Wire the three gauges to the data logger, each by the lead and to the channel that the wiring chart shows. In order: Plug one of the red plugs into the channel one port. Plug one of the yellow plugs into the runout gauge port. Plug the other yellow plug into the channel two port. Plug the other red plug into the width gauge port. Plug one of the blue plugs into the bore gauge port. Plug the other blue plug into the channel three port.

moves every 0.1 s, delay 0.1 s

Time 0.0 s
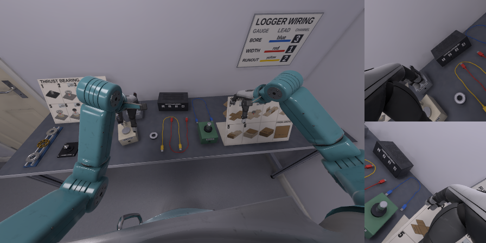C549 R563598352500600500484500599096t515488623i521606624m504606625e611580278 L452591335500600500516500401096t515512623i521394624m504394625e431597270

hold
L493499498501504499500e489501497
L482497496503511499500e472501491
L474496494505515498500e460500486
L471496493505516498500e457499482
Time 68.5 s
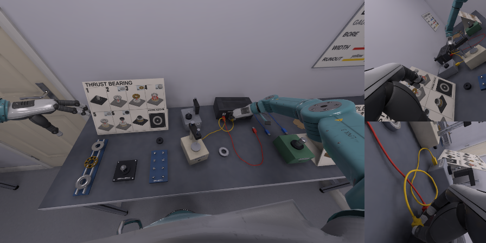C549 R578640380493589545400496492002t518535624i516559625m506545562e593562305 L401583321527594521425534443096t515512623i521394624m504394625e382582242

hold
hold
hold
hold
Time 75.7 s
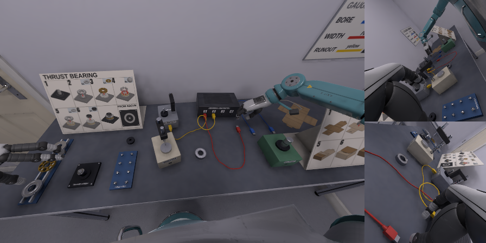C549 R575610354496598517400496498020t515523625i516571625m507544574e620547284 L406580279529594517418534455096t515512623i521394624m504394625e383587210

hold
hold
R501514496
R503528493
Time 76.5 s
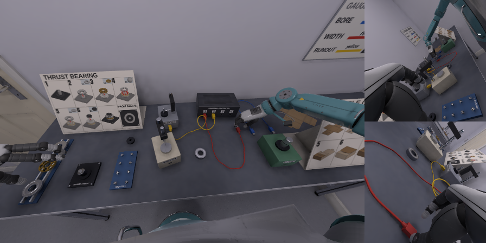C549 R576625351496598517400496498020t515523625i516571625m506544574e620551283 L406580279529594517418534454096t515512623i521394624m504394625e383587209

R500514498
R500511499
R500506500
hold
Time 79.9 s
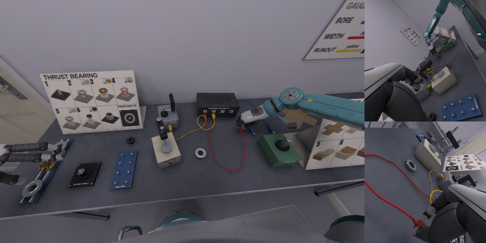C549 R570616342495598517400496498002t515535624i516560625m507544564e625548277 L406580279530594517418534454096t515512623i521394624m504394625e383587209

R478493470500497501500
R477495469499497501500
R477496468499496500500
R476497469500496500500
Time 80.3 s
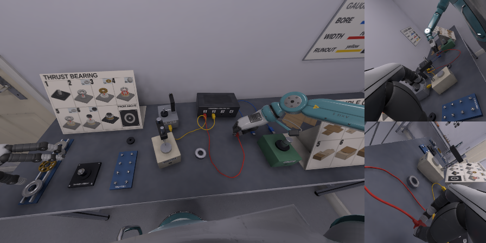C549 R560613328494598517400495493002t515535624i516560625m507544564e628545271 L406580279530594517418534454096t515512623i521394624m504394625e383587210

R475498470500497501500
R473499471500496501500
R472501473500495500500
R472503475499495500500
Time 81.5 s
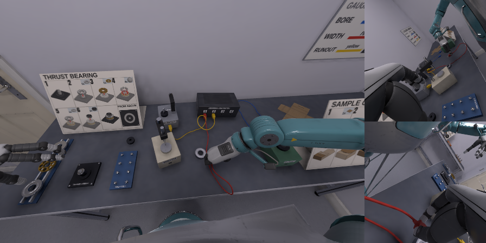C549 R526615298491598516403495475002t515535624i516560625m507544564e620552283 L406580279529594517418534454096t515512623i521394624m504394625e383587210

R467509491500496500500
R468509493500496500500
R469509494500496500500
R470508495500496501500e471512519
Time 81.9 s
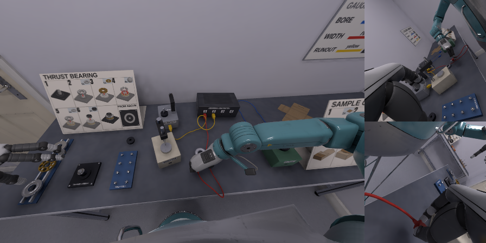C549 R511620293491598515405496469002t515535624i516560625m507544564e606561295 L406580279529594517418534454096t515512623i521394624m504394625e383587210

R472507496500496501500
R474506497
R475506498500499500500
R475505499t505529487m500501499e476518505
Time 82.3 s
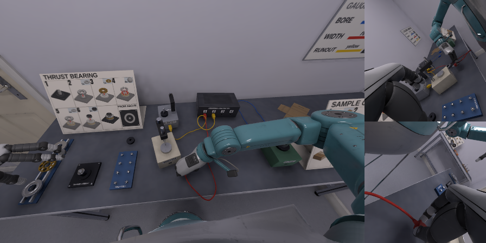C549 R499623292490598514407495464002t515535624i516560625m507544564e595566301 L406580279529594517418534454096t515512623i521394624m504394625e383587209

R476504499e478522501
R482503499
hold
hold
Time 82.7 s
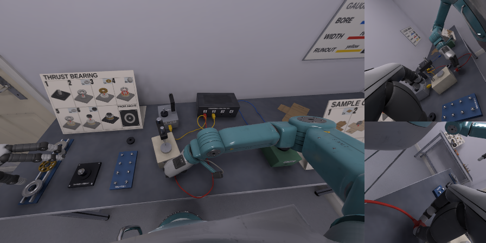C549 R490624291490598514407495464002t516535624i516560625m507545563e588572302 L406580279530594517418534454096t515512623i521394624m504394625e383587209

R500501500
hold
hold
R500500502501501500500e500505497
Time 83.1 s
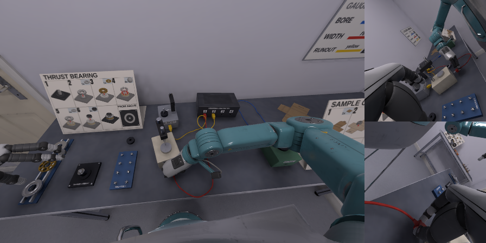C549 R490625291490598514407495464002t516535624i516560625m507545563e588572302 L406580279529594517418534454096t515512623i521394624m504394625e383587210

R500500504502502499500
R499500505502502499500e498507496
R498499506501502499500
Re499505497
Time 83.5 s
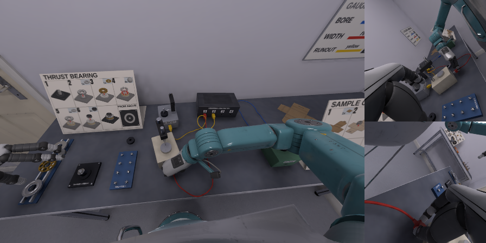C549 R490625293491598517406497466002t516535624i516560625m507545563e588574301 L406580279529594517418534454096t515512623i521394624m504394625e383587209

hold
R501501500501500500500
hold
R500500500
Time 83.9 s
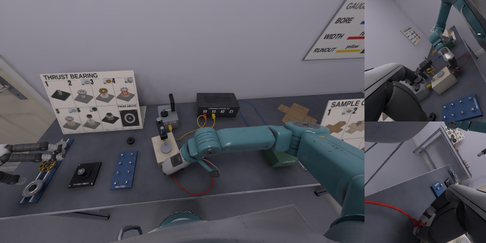C549 R490625294491598517406498467002t516535624i516560625m507545563e587576300 L406580279529594517418534454096t515512623i521394624m504394625e383587209

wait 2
R500499501
R499499502e499505498
R498499503
R498500503e498507497
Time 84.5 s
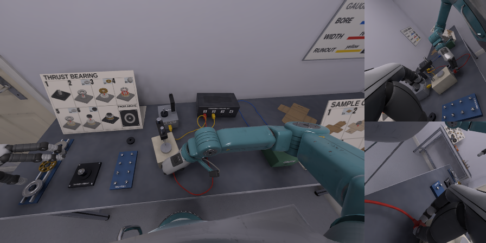C549 R490624294491598518406498467002t516535624i516560625m507545563e587577299 L406580279530594517418534454096t515512623i521394624m504394625e383587210

R498500504 L500500500
R498500504
R499500505500499500500
R499500506500498500500
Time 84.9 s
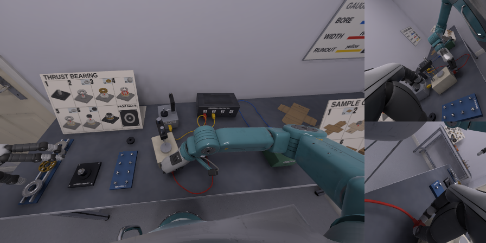C549 R489624295492598517406498467002t517535624i516560625m507545563e586578299 L406580279529594517418534454096t515512623i521394624m504394625e383587210

R499500507500498500500
R499500507500498500500
R499500508501498500500
R499500509501498500500
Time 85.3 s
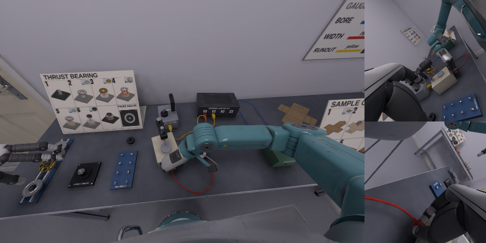C549 R489624297491598516407497464002t518536624i516560625m507545563e586577300 L406580279529594517418534454096t515512623i521394624m504394625e383587210

hold
Rt500528488i505471486
hold
hold
R500501508501500500500
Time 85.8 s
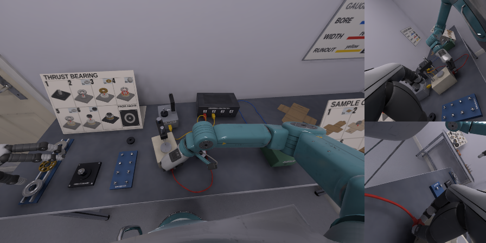C549 R488624297491598516408497462002t519536624i516560625m507545563e586577301 L406580279529594517418534454096t515512623i521394624m504394625e383587210

hold
R500501509
R500501508501500500500
R501501507
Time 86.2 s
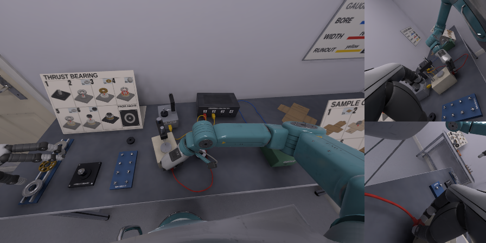C549 R488624298491598516408497461002t518536624i516560625m507545563e586576301 L406580279529594517418534454096t515512623i521394624m504394625e383587210

R501501507501500500500
hold
R500501507
hold
Rt499528488
hold
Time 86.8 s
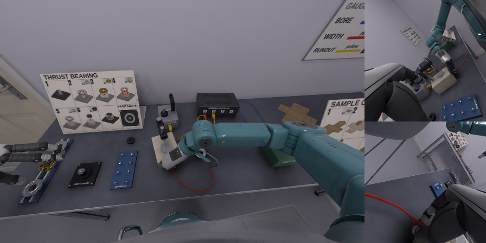C549 R489624298490598515408497460002t518536624i516560625m507545563e586576301 L406580279529594517418534454096t515512623i521394624m504394625e383587210

R500501506
R501501504
R502501502
R502500500
R502500500
hold
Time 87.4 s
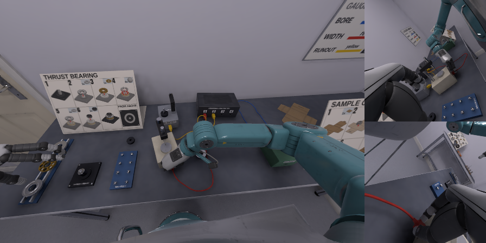C549 R489624298490598516408497461002t516536624i516560625m507545563e586576300 L406580279530594517418534454096t515512623i521394624m504394625e383587210

hold
Rt501515495i503484494
Rt501500500i500499500
Rt500499500i500501500
Rt500498500i500501500
Rt500498500i500501500
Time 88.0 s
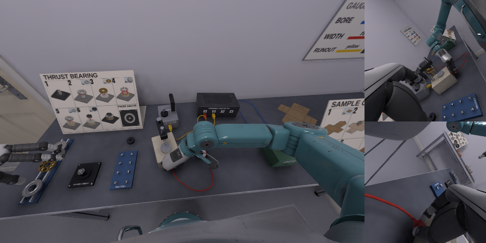C549 R489624298490598516408497461004t516534625i516562626m507545563e586576300 L406580279529594517418534454096t515512623i521394624m504394625e383587210

Rt500497500i500501500
Rt500491500i500507499m500498503
Rt499489500i499511499m500499503
Rm500499507
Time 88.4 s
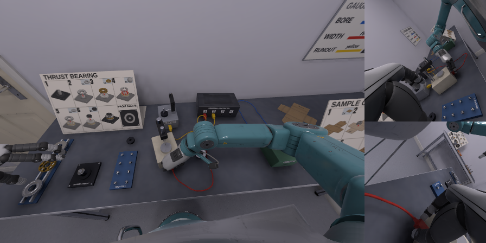C549 R489624298491598516408498461012t516529625i516567626m507544564e586576300 L406580279529594517418534454096t515512623i521394624m504394625e383587209

Ri500503500m500500506
Rm499500506
Rm499500505
Ri500499500
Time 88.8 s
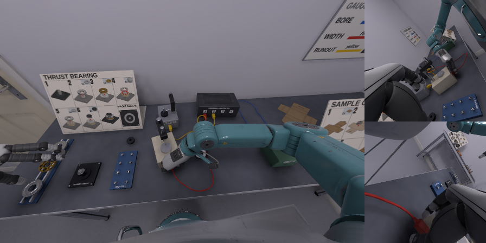C549 R489624298491598516408498461021t515522624i515572625m506544572e586576300 L406580279529594517418534454096t515512623i521394624m504394625e383587209

Ri500499500m500500502
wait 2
R501492497
R503484495
R507480495
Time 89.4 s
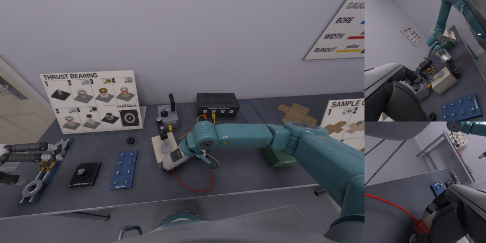C549 R490623297491598516408498461021t515522624i515572625m506543574e587576300 L406580279529594517418534454096t515512623i521394624m504394625e383587209

R512482497
R519485500499501500500
R526488503499502501500
R533489505499503501500e534483487
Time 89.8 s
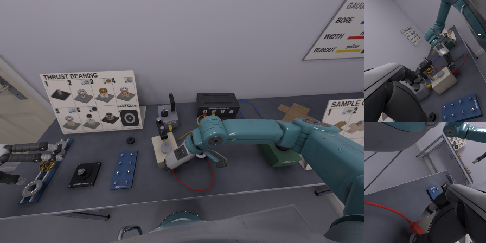C549 R494616296490598516408497461021t515522624i515572625m506543574e592572300 L406580279530594517418534454096t515512623i521394624m504394625e383587209

R536489507499503501500
R536491509499503500500
R534493511499504500500
R533492515501504500500
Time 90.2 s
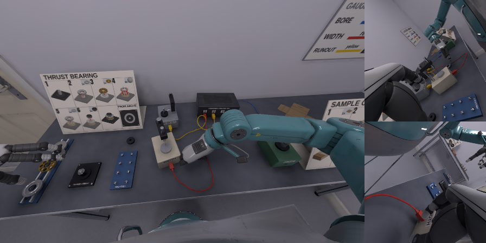C549 R509611299490598516406496466021t515522624i515572625m506543574e606566293 L406580279530594517418534454096t515512623i521394624m504394625e383587210

R532491518504504501500
R531490521505504501500
R530490522505504501500
R529491523505504501500
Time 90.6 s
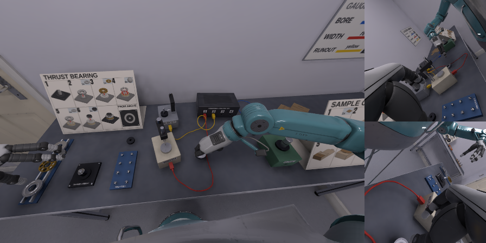C549 R522608306489597520404496471021t515522624i515572625m506543574e617559284 L406580279530594517418534454096t515512623i521394624m504394625e383587209

R528492523505504501500
R528492524504504501500
R528491525504504501500
R526490526505504501500
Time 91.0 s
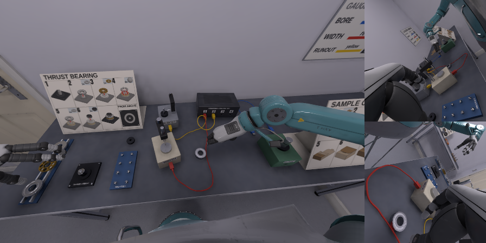C549 R536603318489595528403496477021t515522624i515572625m506543574e625551275 L406580279530594517418534454096t515512623i521394624m504394625e383587209

R524490527506504501500
R522489529507503501500
R520489530509503501500
R518488531509502502500
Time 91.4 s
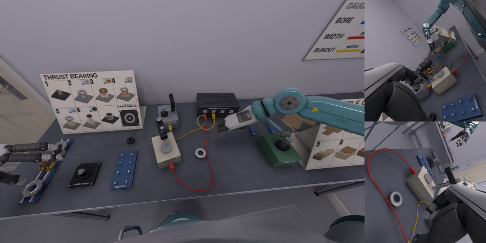C549 R544599328489593536402496481021t515522624i515572625m506543574e627549273 L406580279530594517418534454096t515512623i521394624m504394625e383587210

R517488531509502502500
R517488530509502501500
R516489527508502501500
R511493518506501501500
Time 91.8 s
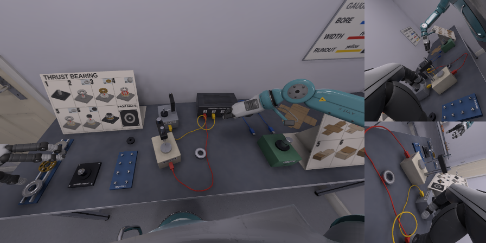C549 R552593343488586549401496483021t515522624i515572625m506543574e627548272 L406580279529594517418534454096t515512623i521394624m504394625e383587209

hold
hold
hold
hold
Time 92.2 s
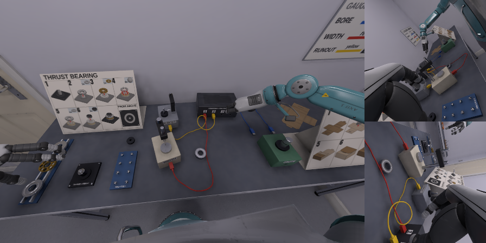C549 R554592346487584552401495484021t515522624i515572625m506543574e627548272 L406580279529594517418534454096t515512623i521394624m504394625e383587209

hold
R499499500
R496497501500501502500e500497501
R491493503500502506500
R486489506500503511500
R482484508500505515500
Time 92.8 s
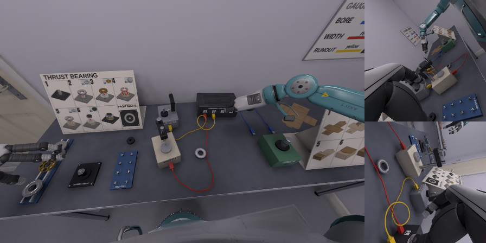C549 R552591347485584552401492485021t515522624i515572625m506543574e627547272 L406580279529594517418534454096t515512623i521394624m504394625e383587209

R479478512500507519500e498499504
R477472515500509523500
R479467520500513526500e497498506
R484465525498516528500
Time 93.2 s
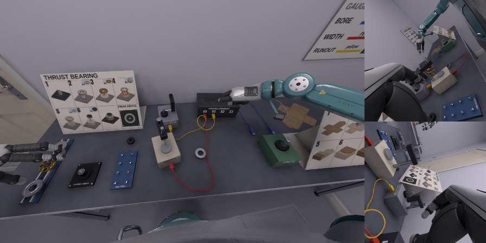C549 R542580352466577555408462497021t515522624i515572625m506543574e626548275 L406581279529594517418534454096t515512623i521394624m504394625e383587210

R491464531497520529500e497499507
R499467535495524529500
R509472538492527528500
R518481539489530526500e495499508
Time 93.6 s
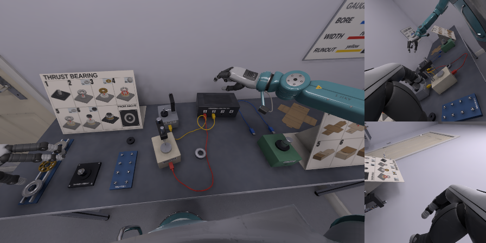C549 R539565366455564563434429526021t515522624i515572625m506543574e624547278 L406580279529594517418534454096t515512623i521394624m504394625e383587209

R527493539486533524500
R534509535481535520500
R538521528478536516500
R540531518476535511500
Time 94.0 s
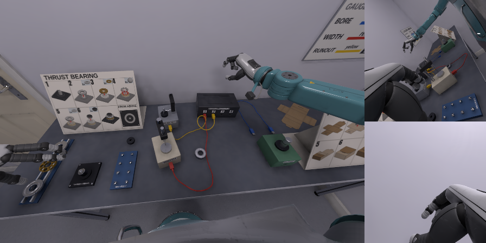C549 R549564380463565567474424559021t515522624i515572625m506543574e622547281 L406581279529594517418534454096t515512623i521394624m504394625e383587210

R540538506474533506500
R538538495474530501500
R534533486475526495500
R530528480476522491500
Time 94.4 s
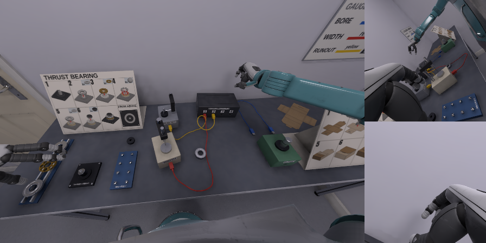C549 R568581382488586549520453586021t515522624i515572625m506543574e620545285 L406581279529594517418534454096t515512623i521394624m504394625e383587209

R526521476477518488500
R523515473479514488500
R519510472480511488500e496492506
R516507473481508489500
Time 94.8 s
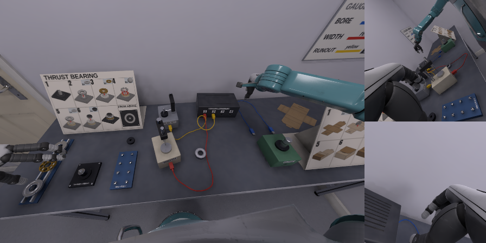C549 R580589371511597520537477590021t515522624i515572625m506543574e618543288 L406581279529594517418534454096t515512623i521394624m504394625e383587209

R513504476483506491500
R510502479486505493500
R507501483490504494500
R504500489493502496500
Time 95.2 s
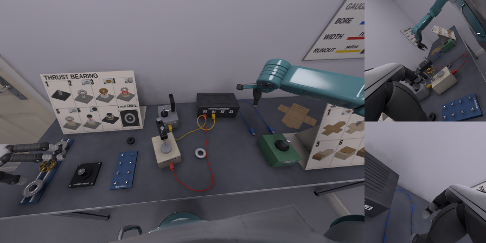C549 R586591360523597497543492590021t515522624i515572625m506543574e617542289 L406581279529594517418534454096t515512623i521394624m504394625e383587209

R502500495496501498500
hold
R500500500
hold
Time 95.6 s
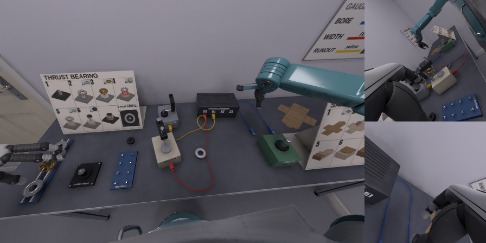C549 R586591358526596492544496590021t515522624i515572625m506543574e617541289 L406581279529594517418534454096t515512623i521394624m504394625e383587209

hold
R502505498500508500500
R505510497500516500500
R506513497500520500500
R505513496501520500500
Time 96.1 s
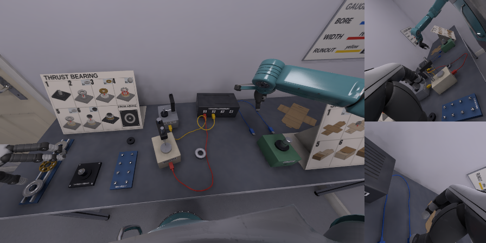C549 R588594357524596488559496580021t515522624i515572625m506543574e614543292 L406581279529594517418534454096t515512623i521394624m504394625e383587209

R505512496501520500500
R505512496500520500500e491503509
R505512496500519500500
R505512496501519500500
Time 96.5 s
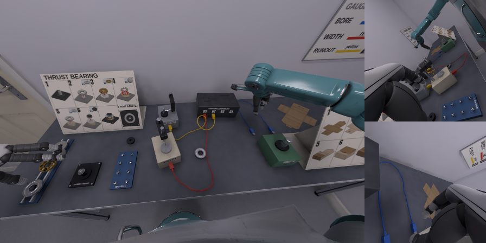C549 R590599355519596482580495560021t515522624i515572625m506543574e611545295 L406580279529594517418534454096t515512623i521394624m504394625e383587209

R505513496501520500500
R506513496500520500500
R505513496500519500500
R505513496501519500500
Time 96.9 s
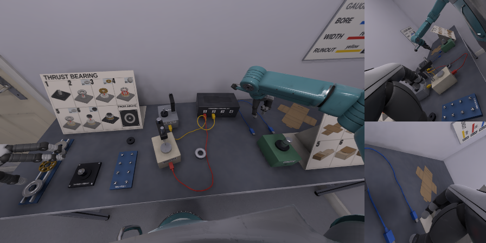C549 R592605353513597478594495535021t515522624i515572625m506543574e607548298 L406580279529594517418534454096t515512623i521394624m504394625e383587209

R505513496501520500500e492501507
R505511496501519500500e492495507
R503506498500512500500
R501502499
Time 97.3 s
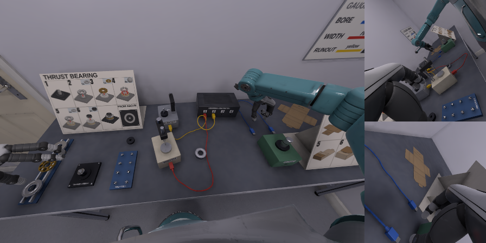C549 R593609351508597477599495511021t515522624i515572625m506543574e604548300 L406580279529594517418534454096t515512623i521394624m504394625e383587209

hold
hold
hold
R500514500
R500529501501499501500
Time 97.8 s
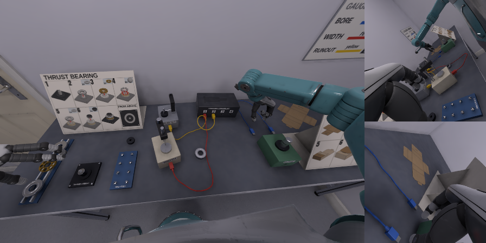C549 R593609351507597476599495511021t515522624i515572625m506543574e604548301 L406581279530594517418534454096t515512623i521394624m504394625e383587209

R500537500
R500536500
R499529500e493510503
R499522501
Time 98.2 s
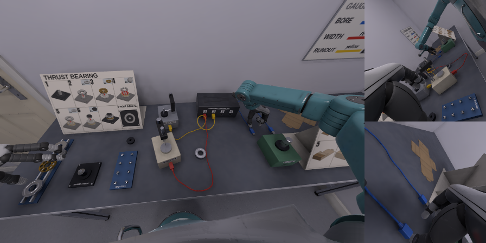C549 R593623351507597477599496511021t515522624i515572625m506543574e602554301 L406580279529594517418534454096t515512623i521394624m504394625e383587209

R499515501
R500512500
R500506500
hold
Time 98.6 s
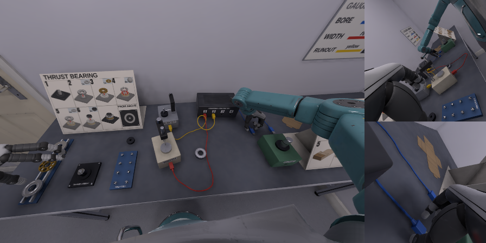C549 R593630352507597477599496511021t515522624i515572625m506543574e599557302 L406580279529594517418534454096t515512623i521394624m504394625e383587209

hold
Rt500503500i500498500
Rt500505500i500495500
Rt500505500
Rt500505500i500495500
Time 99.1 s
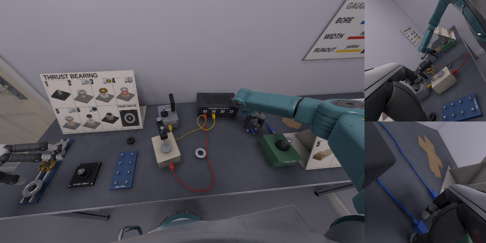C549 R593630352507597477599496511016t515525624i516569625m506543574e599557302 L406580279529594517418534454096t515512623i521394624m504394625e383587209

Rt500504500i500495500
Rt500504500i500495500
Rt500504500i500495500
Rt500504500i500495500
